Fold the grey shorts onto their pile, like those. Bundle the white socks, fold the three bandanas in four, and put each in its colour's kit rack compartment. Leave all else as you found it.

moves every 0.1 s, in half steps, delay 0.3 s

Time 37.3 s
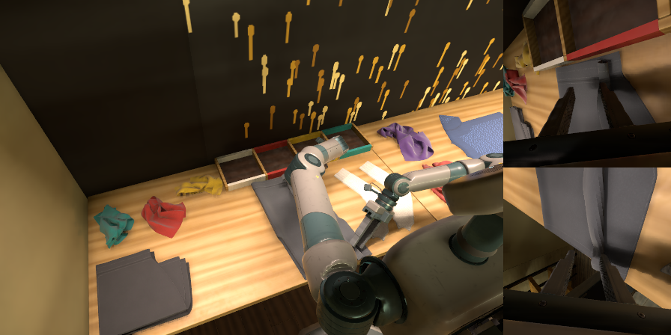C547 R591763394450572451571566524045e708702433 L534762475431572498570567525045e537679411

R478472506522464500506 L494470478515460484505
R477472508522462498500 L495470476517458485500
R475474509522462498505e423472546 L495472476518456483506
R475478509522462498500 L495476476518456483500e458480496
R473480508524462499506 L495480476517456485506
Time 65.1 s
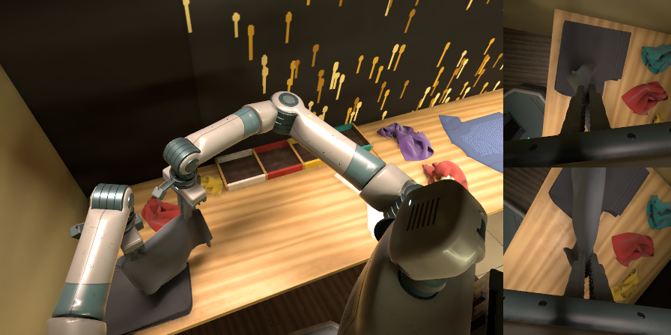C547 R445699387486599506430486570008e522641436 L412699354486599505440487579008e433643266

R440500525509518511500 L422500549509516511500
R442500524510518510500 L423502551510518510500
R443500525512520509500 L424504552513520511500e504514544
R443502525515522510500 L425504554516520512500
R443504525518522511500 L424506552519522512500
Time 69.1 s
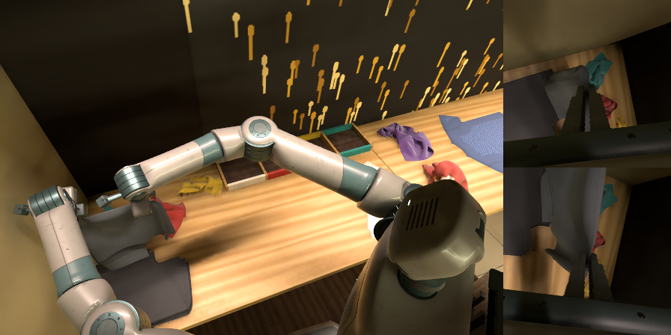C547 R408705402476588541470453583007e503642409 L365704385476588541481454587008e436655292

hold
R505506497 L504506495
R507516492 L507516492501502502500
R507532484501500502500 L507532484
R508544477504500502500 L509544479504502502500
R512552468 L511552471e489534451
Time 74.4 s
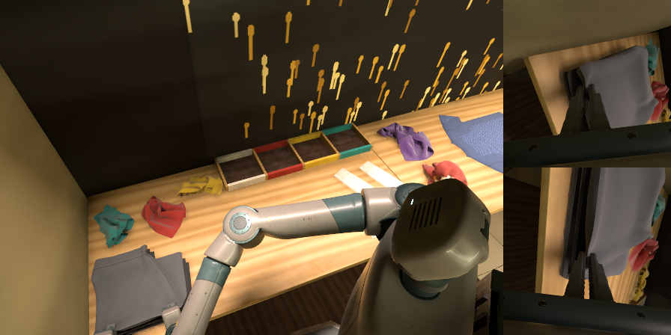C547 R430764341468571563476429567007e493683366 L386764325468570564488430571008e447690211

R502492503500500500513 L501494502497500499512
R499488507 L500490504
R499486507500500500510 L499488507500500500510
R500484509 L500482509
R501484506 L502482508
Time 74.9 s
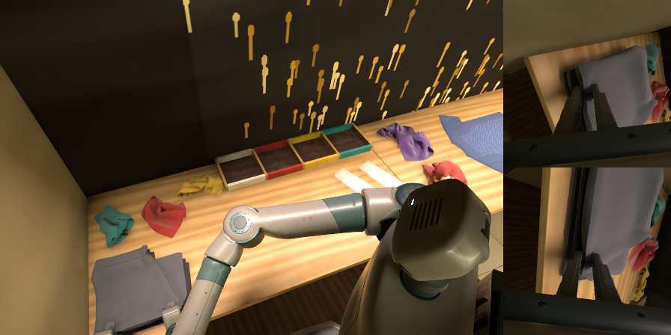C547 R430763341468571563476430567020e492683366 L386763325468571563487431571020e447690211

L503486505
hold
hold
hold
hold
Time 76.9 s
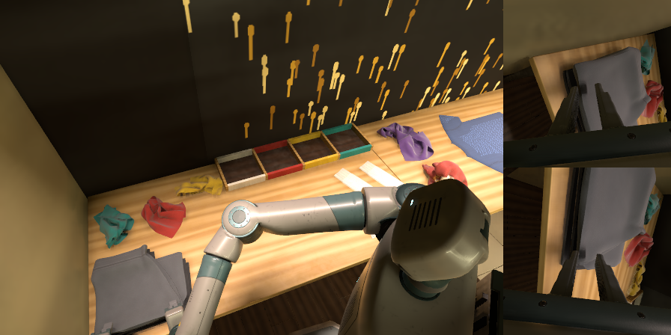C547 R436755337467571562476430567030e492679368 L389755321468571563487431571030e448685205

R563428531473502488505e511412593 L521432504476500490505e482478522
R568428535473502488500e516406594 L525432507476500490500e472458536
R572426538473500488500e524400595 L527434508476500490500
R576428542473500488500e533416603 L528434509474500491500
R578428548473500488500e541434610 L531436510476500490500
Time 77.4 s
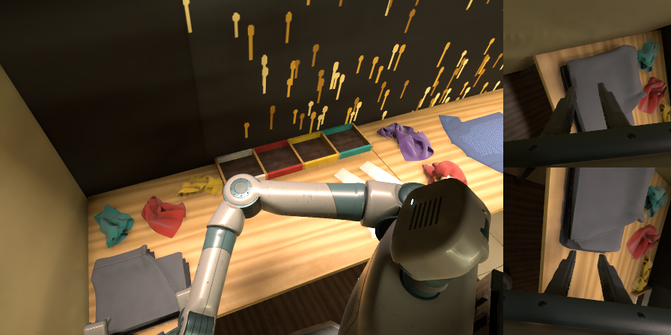C547 R446742340471581551472442576039e492667383 L392743320471579553484441579040e446679207

R578434552474502490500 L532438512477500492500
R573440553476502490506 L532444512479500491506
R563452547481502490500 L526454510483500494500
R549462539484500493500 L521464509486500496500
R533474525 L515478506
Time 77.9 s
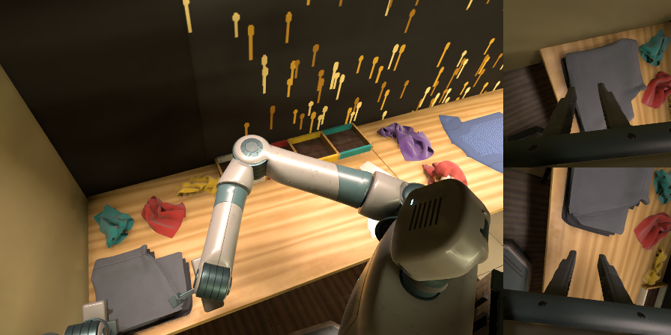C547 R460728348476591535469459585039e499652404 L397730321476588540481455587040e441670214

L509488504495500498500
L505494502
hold
hold
hold
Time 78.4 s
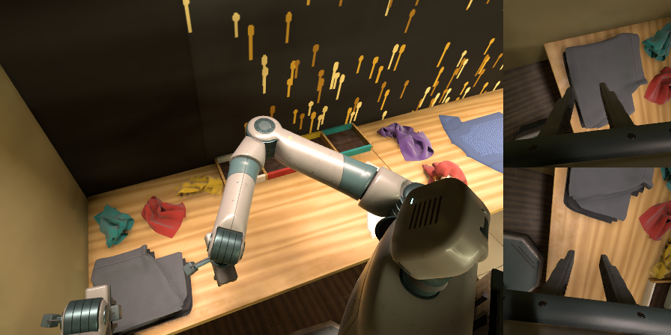C547 R469721355480595526467469589045e506649418 L400724323479592532480464591046e438666219

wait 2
R513500511499500498500
R526500522496500498500
R546500536494500497500
R563500550493498495500
R578502561492498493500
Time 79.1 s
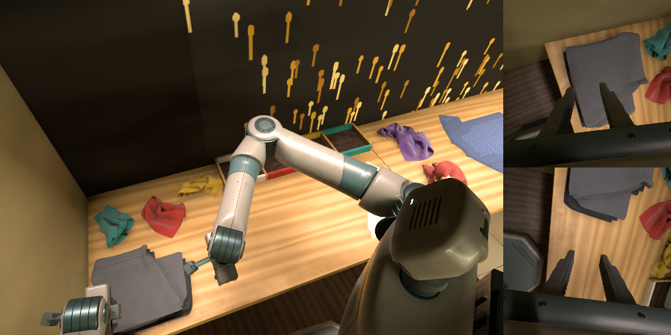C547 R469721355481595526467469589045e506649418 L400724323479593532480464591046e438666220

R590504571491496492500
R597506574490498490500
R600508575490498490500
R600508575490498490500
R597508574488496491500e608514593
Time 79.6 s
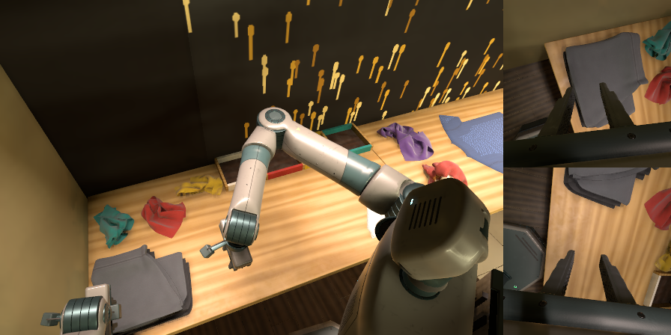C547 R480721364483596521465474590045e515650431 L401724323479593532480464591046e438666220

R597506574488496491500e614514587
R595506575490496490500e622508585
R595506575490498490500e626514576
R595506575490498490500e634514571
R595504575490498490500
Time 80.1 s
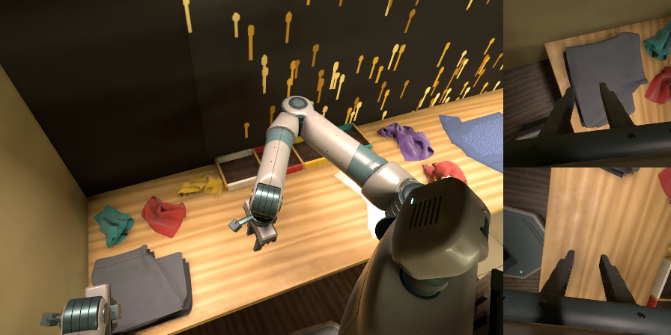C547 R499723379489599513462484591045e535653450 L400724323479593532480464591046e438666220

R595504575490496490500
R593504571490496490500
R586504566491498492495
R572504554492498493500
R553502541494498494500
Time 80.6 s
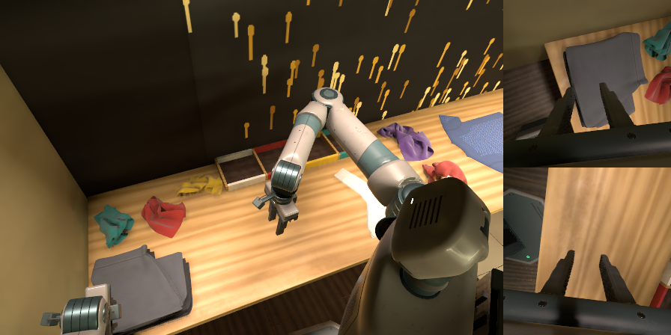C547 R517724394495600506459493591045e561655464 L401724323479593532480464591046e438666220

R533500525
hold
hold
hold
hold
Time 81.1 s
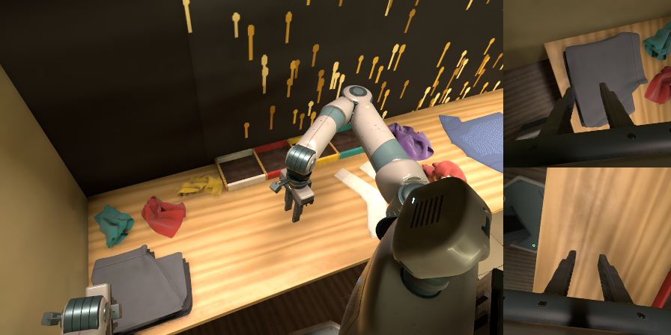C547 R530725404499600500458500591040e584658469 L401724323479593532480464591046e438666220

hold
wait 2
L505498502500504500500
L510498501498512501500
L515498506497522502500
L521498509493530504500
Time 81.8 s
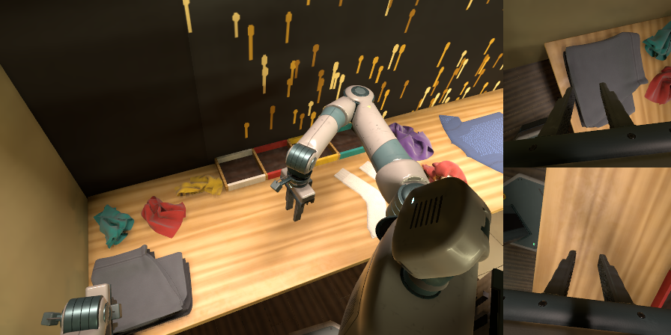C547 R531725405500600500458500591040e585658469 L401724323479593532480464591046e438666220

L523498512490538503500
L524498514490542503500
L527498515490546503500
L528498514490546503500
L528498514489546504500
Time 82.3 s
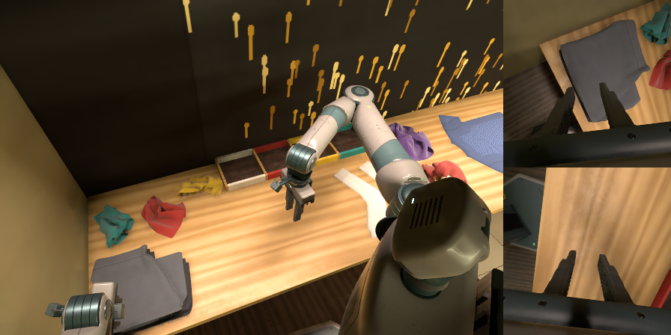C547 R531725405500600500458500591040e585658469 L404724325483593531496468595046e438666221

L528498514489546504500
L527500515489548504500e490492531
L527500515489548504500e490492531
L527500515489548504500e491490528
L527500515489546504500
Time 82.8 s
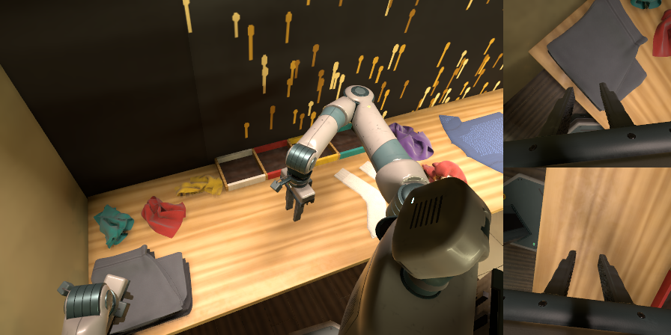C547 R531725405500600500458500591040e585658469 L409724328491596528530476592046e436665226

L527498515490546503500
L527498515490546503500
L527498515490548503500
L527498515489548504500
L527498515490546506500
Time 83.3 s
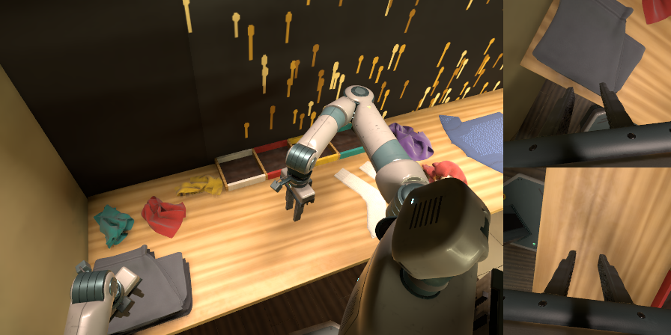C547 R531725405500600500458500591040e585658469 L413724331496597524556482581046e434664231

L528498514490546506500
L528498514489546504500
L527498512489548504500
L526498513489548504500
L526498513490546503500e493488541
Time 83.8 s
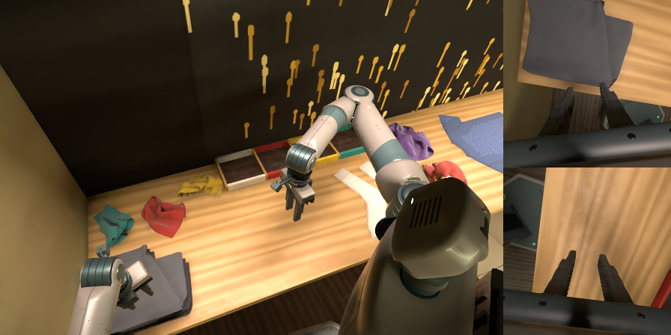C547 R531725405500600500458500591040e585658469 L418724334500598517579490560046e433663237

L528498514490546503500
L528498514490546503500
L527500515489548504500
L527500515489546504500
L524498514489544504500
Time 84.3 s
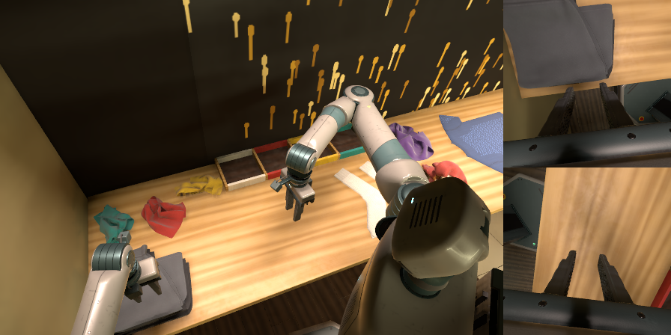C547 R531725405500600500458500591040e585658469 L423724337502599510594495533046e432661244

L523498512491540505494
L519498510493534504500
L517498506495526503500
hold
L506498499498508501500
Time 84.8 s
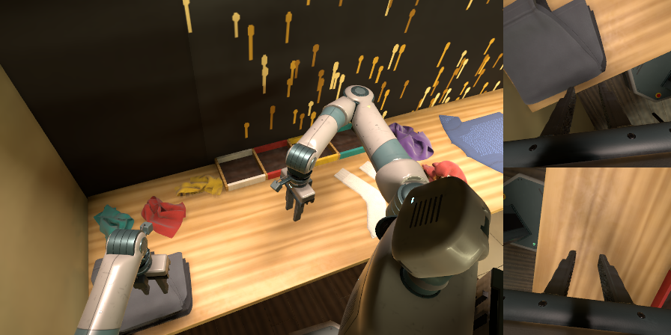C547 R531725405500600500458500591040e585658469 L428724340501600502600499503040e431660252

hold
hold
hold
hold
hold
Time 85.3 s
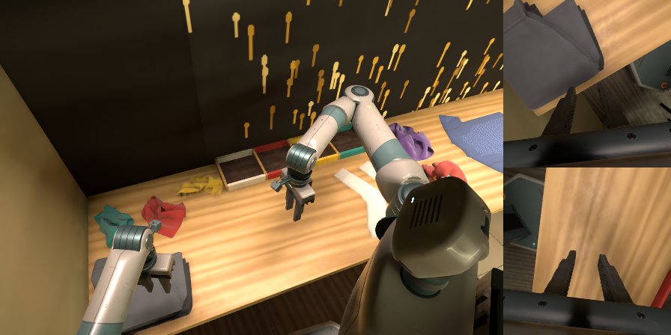C547 R531725405500600500458500591040e585658469 L430724340500600500600500494040e431659255

hold
hold
L500500496
hold
hold
L501500497
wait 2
B499498498
B497492490
B493482479
B489471466
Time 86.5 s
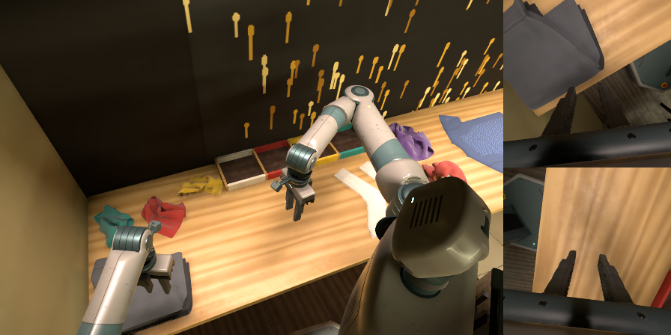C547 R531725405500600500458500591040e586658470 L429725340500600500600500494040e431660255

B484461454
B480452443
B476446435
B474441428
B472437423
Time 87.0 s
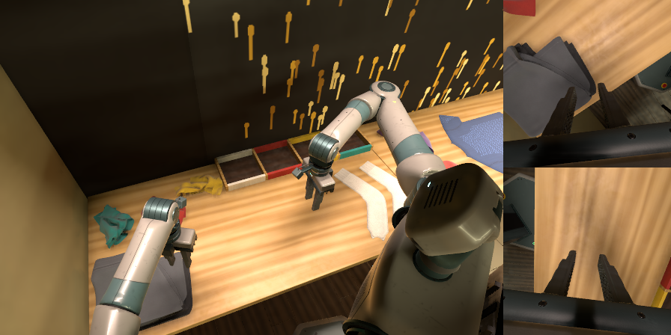C547 R558725421500600500470500595040e621658478 L449725370500600500598500481040e440659285

B471435420
B471435420
B471437422
B473440426
B476445432
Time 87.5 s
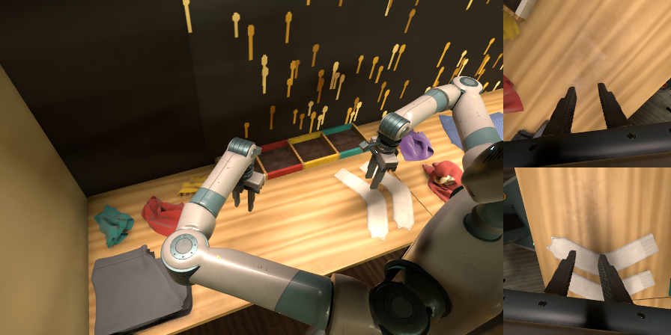C547 R614725441500600500494500600040e680658481 L495725418500600500591500458040e462659331

B479451441
B483459451
B487468462
B492479473
B496489486
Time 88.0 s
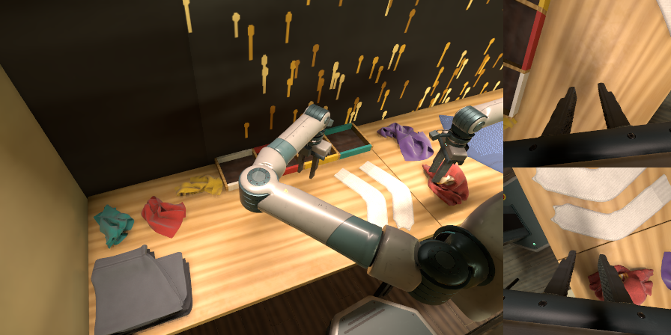C547 R672725446499600500518500598040e749658469 L552724452499600500578500437040e500659378

hold
hold
hold
hold
hold
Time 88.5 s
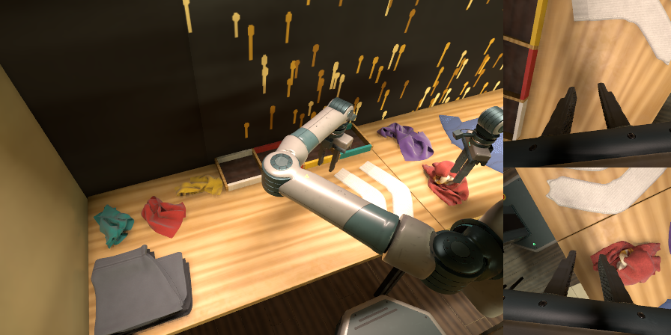C547 R687725445500600500524500597040e770658462 L568725459500600500574500432040e515660391

hold
hold
hold
R493500495 L513500505
R486502492501500498500 L531502514501502498500
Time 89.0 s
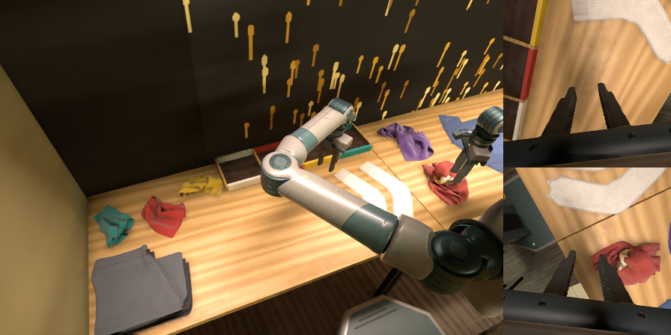C547 R688725445500600500524500597040e770658461 L568725459500600500574500432040e515660391

R477506489499500497500 L557506529503504497500
R468512488500500496500 L574512542503504497500
R461520485498500495500 L591520553504506495500
R456526481498500493500 L601526561504506495500
R453532477498500493500 L606532563506506496500e578522576
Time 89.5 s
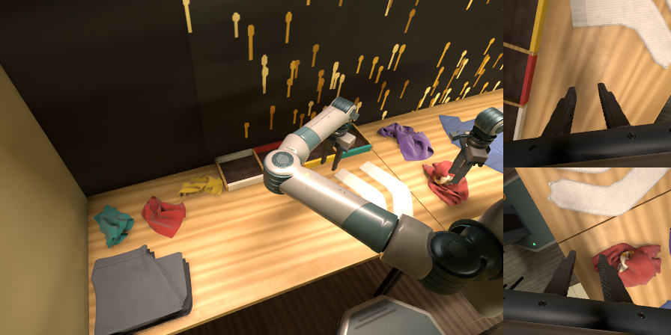C547 R685726444501600500524500597040e768658463 L573725462501600501573500432040e517660394

R451536476498500493500 L606538563506506496500e581526573
R451542476498498493500 L604544563507506494500e579530566
R453548477498498493500 L601548559507508494500e578536559
R453550477 L598550558507508494500e579536555
R455552478500500496500 L595552555507508494500e579536550
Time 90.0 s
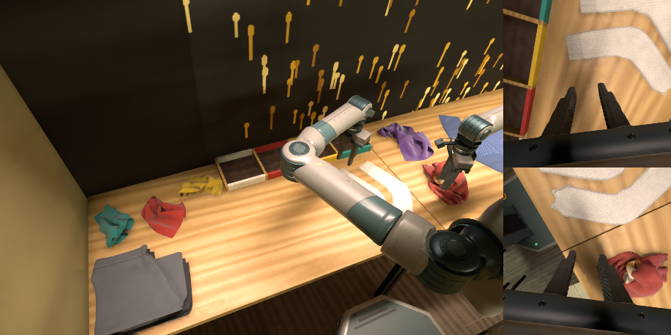C547 R675733441506600498524500597040e750662471 L594732475504600503570500428040e533665410

R457556479498500495500 L592556551507506494500
R456560481498500493500 L588558550507506494500
R454564480498500493500 L585562546507506494500
R455566478500500494500 L582564547507506494500
R453570477 L580570542506506496500
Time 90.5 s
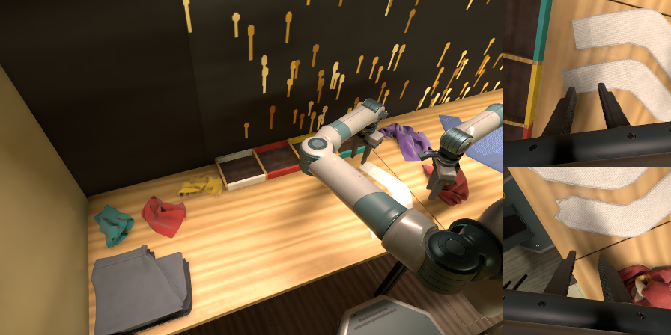C547 R668742437510599497523500597040e738668475 L611742485508600506566499425040e546670419

R455574478 L579576540
R457578479500500500500 L572580535
R462578481 L561580531
R468570483 L548570525
R475556486e472536493 L534554518e556528509
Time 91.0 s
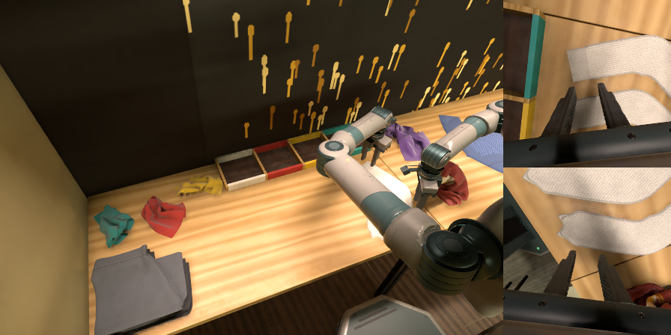C547 R659756434514599497523500597040e724678476 L627756495511599508564499423040e561680425

R483534489 L522532511
L509516504
R495504496
R499500497
hold
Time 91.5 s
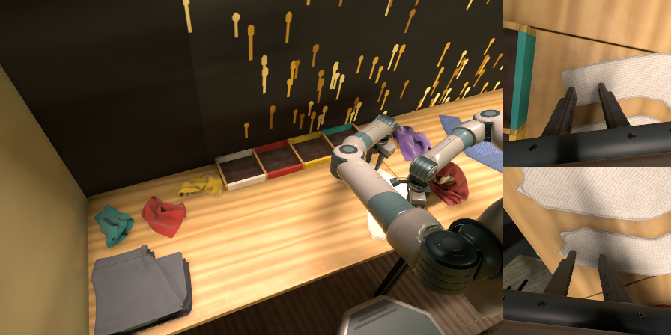C547 R653768431514599497523500597040e716688475 L636768499511599508564500423040e575687428

hold
R501504498 L499504497
R501514496 L501514498
R503524497 L503524499
R503528497 L504528501
R503524497 L502524501
R501518496 L503518499
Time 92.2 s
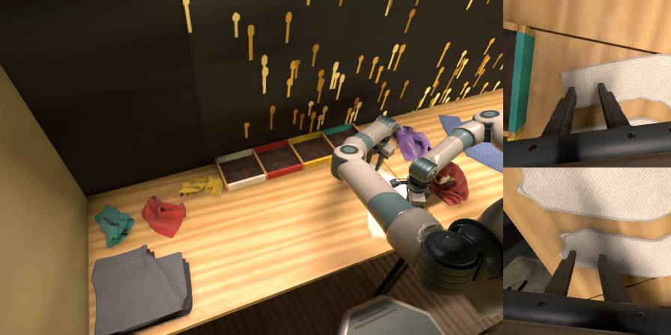C547 R653769431514599497523500597040e716688474 L636769499511599509564500423040e575688428

R501512498 L501512498
R501508498 L501508498
R501508498 L501508498
R501506498 L501506498
R500504500500500500493 L501506496500500500493
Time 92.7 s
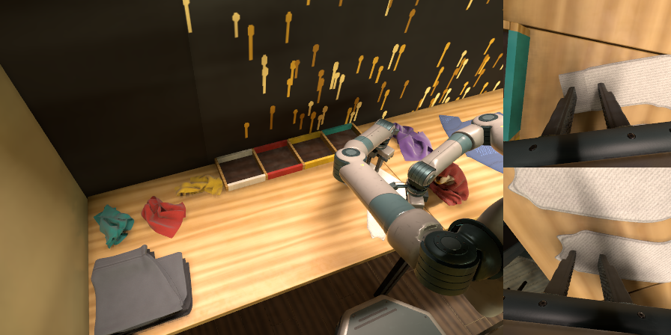C547 R654774431513599497523500597040e717691474 L637774500511599509564500423040e578690428

R501504503 L502504494
R502504505500500500492 L506504491500500500490
R503504508 L506504490
R503502510501500498494 L507504488500500500491
R505502510 L507504488
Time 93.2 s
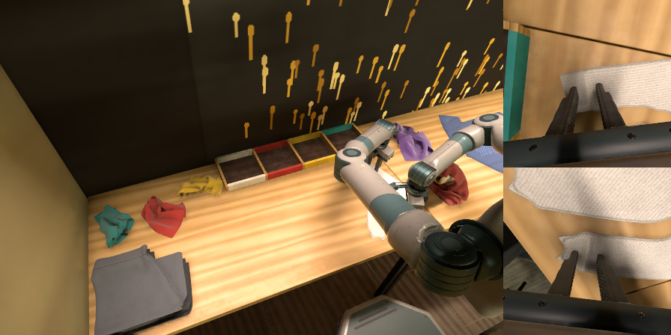C547 R654774431513599497523500597033e717691474 L637774500511599509564500423033e578690428

R503502510501500498493 L507504488500500500494
R505502510 L507504488
R503504508500500500495 L507504488500500500495
R505504510 L507504488
R503502508500500500495 L507504488498500499495
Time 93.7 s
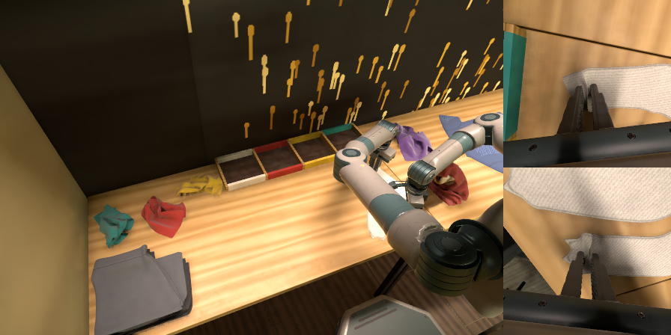C547 R654774433513599497523500597013e718691474 L638774499510599509564500423014e578691428

R503502508 L507506488
R502502505
hold
R501504503 L501504492
L500504494
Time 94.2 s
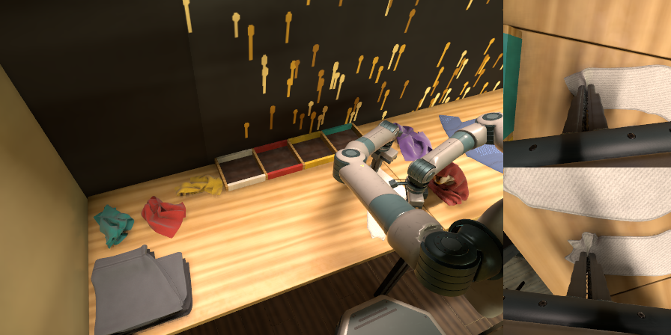C547 R655774435513599497523500597003e720690474 L639774497510599509564500423004e577691428

hold
hold
hold
R501492498 L500494496
R499478497 L500480496
R497458497 L496462494
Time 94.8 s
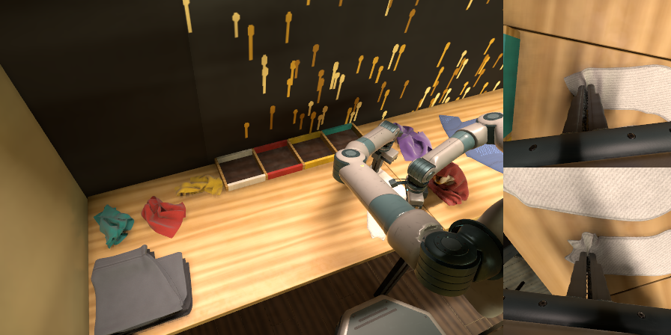C547 R655774435513599497523500597003e720690474 L640774497510599509564500423004e577691428

R493440495 L494442493
R490430494 L489430489
R483428493 L485426488
R478434491 L479432487
R472440489 L471438486
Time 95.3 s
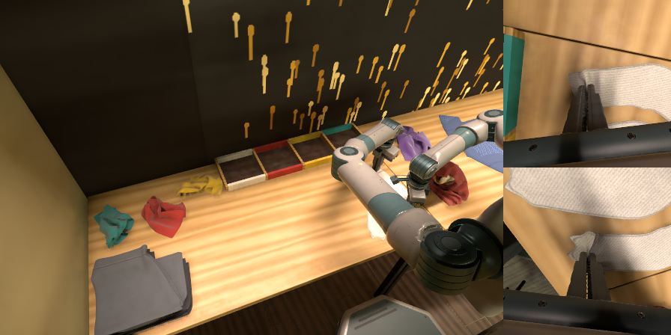C547 R655768435513599497523500597003e720687475 L639768496511599508564500423004e576689428

R463446485 L459444484e452466490
R453450482 L448450479
R444458478 L437456473
R442464477 L434462472500500500500
R448474479 L439470476
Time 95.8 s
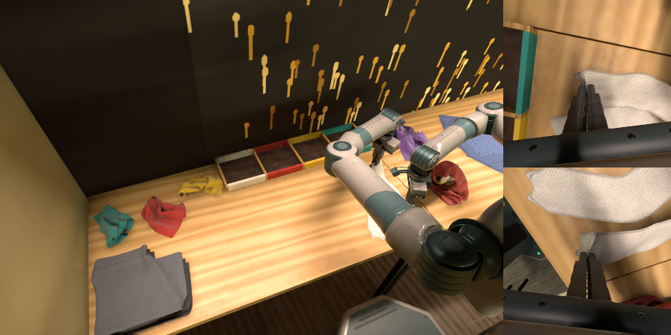C547 R650756434513599497523500597003e715680476 L634756494511599509564500423004e569682427

R458480481 L452478481
R475488488 L470486488
R488494493
L495496496
hold
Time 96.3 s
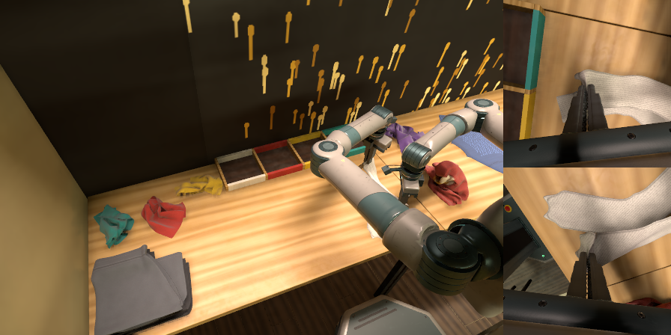C547 R640750430513599497523500597003e703677476 L623750490511599509564500423004e556678423

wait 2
R495504496 L495504496
R490512494 L491512494
R482522491 L484522492
R477532489 L476530490
R473538487 L470538488
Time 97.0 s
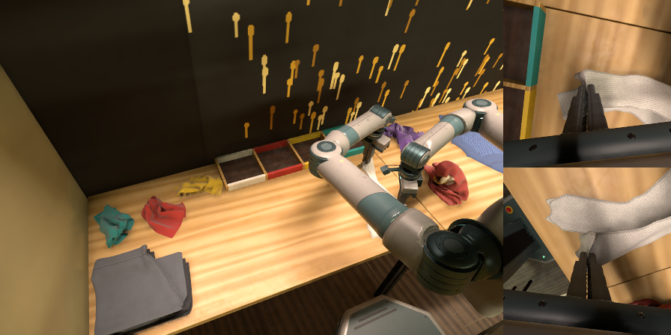C547 R638750430513599497523500597003e700677476 L621749489510599509564500423004e554678422

R470544484 L467546487
R468548483 L467550487
R468552483e467530487 L467552487e481526484
R469552486 L468554488
R471552486 L468554488
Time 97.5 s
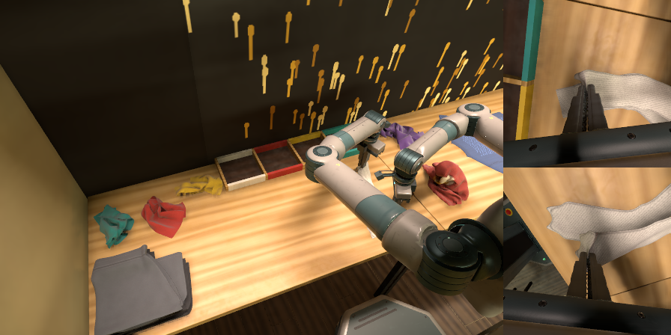C547 R634756428514599497523500597003e696681475 L617755488511599509564500423004e551681420

R475552486 L472552489
R479548487 L478548491
R485540490 L482540491
R490530492 L488530493
L493516497
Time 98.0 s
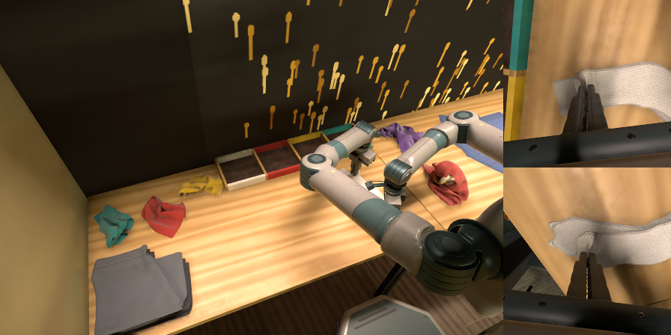C547 R628766425514599497523500597003e690688472 L611766486511599509564500423004e548686417

L497508497
hold
R501500498
hold
hold
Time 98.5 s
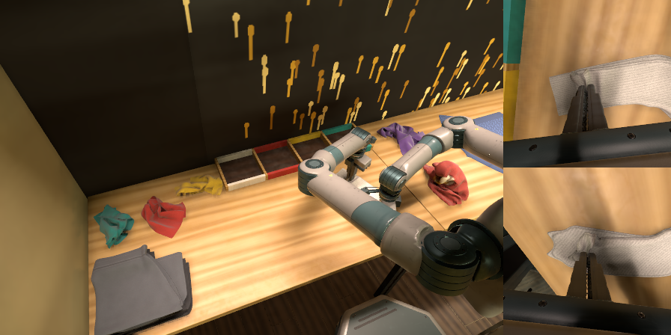C547 R626772424513599497523500597003e687692471 L608772485511599509564500423004e547690415

hold
hold
L503498499
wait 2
R498500493500500500514 L499500504500500500515
R498500488500500500520 L495502507500500500519
R497502486 L494502510
R498502484500500500510 L491502512500500500529
R498502484 L491500512
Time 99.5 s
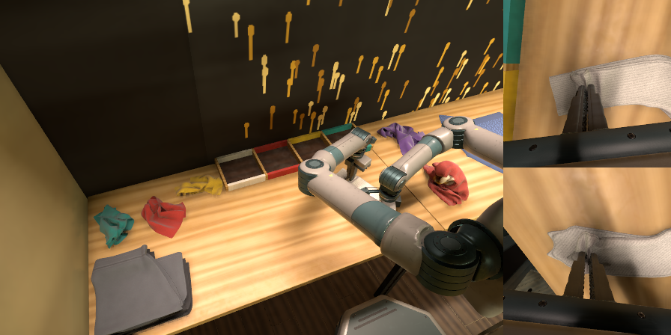C547 R626772424513599497523500597022e687692470 L608772485511599509564500423004e547690415

R498500484500500500510 L490500513502500501534
R496500483 L491500512
R496498483500500500509 L491498512502500501509
R496496483 L490496509
R497492486 L490492509500500500500
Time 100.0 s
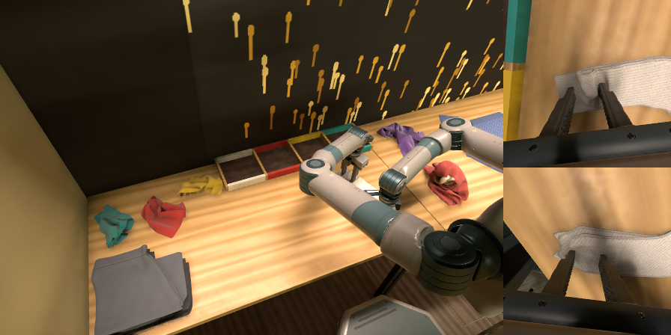C547 R625773421513599497523500597043e686693470 L606773488511599509564500423043e548690416

hold
L497494503
hold
hold
R501498498
